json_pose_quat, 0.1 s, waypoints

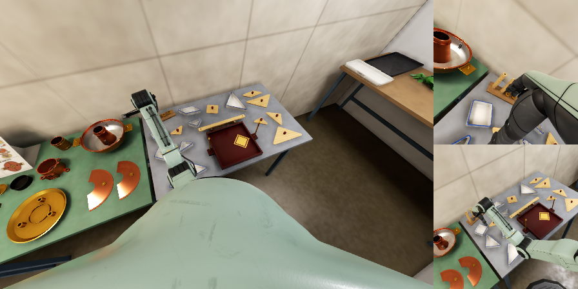R 665 359 1021, 0 -1 -100, 90 43 -1, 115, tips 19 -13 148, 27 125 149, 5 126 150, -16 126 145. Base. Camera 99 -1 1646, 54 -1 -84, -1 -100 0
{"arm": {"position": [0.665, 0.359, 1.021], "rotation": [0.000, -0.533, -0.846, 0.003], "gripper": 0.115, "thumb": [0.019, -0.013, 0.148], "index": [0.027, 0.125, 0.149], "middle": [0.005, 0.126, 0.150], "ring": [-0.016, 0.126, 0.145]}, "base": [0.000, 0.000, 0.000]}

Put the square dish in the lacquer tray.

{"arm": {"position": [0.681, 0.376, 0.961], "rotation": [-0.001, -0.440, -0.898, 0.001]}}
